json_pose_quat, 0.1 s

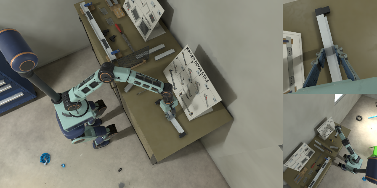R 570 -373 27, 3 -35 -94, -100 -8 0, 32. Base. Camera 234 -600 1355, 16 33 -93, 88 -47 -1
{"arm": {"position": [0.570, -0.373, 0.027], "rotation": [0.123, 0.724, -0.666, 0.132], "gripper": 0.032}, "base": [0.000, 0.000, 0.000]}

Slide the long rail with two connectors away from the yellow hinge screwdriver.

{"arm": {"position": [0.577, -0.388, 0.027], "rotation": [0.129, 0.696, -0.694, 0.133], "gripper": 0.049}}
